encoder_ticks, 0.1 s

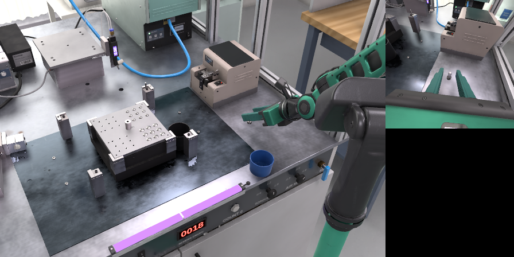R joints -38 30 -7 120 -19 -21 163, 800 399 37, 49 62 -61, 78 -62 0, 40. Camera -258 352 878, 74 17 -66, 23 -97 1
1614,2391,1966,3416,1836,1809,3907,40

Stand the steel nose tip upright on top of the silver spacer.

1614,2406,1969,3410,1837,1798,3907,40
